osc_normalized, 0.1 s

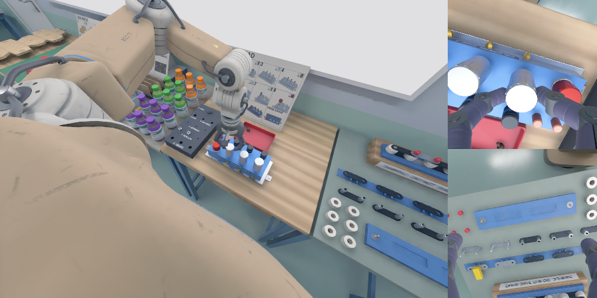R 452 -432 275, 0 0 -100, 0 100 0, 126, tips 0 -74 146, 0 74 147. L 341 284 69, 1 0 -100, -53 85 0, 26, tips 0 21 145, 0 -22 146. Base. Head 44 55. Camera 69 50 573, 41 40 -82, 70 -72 0

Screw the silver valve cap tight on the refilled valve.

[0.000, 0.000, 0.000, 0.000, 0.000, 0.000, -1.00, 0.000, 0.000, 0.000, 0.000, 0.000, 0.000, 0.005, 0.001, 0.000, -0.005, -0.002, -0.265, 0.83, 0.000, 0.000, 0.000, 0.000, 0.000, 0.000, 0.000, 0.000, 0.000, 0.000, 0.000]
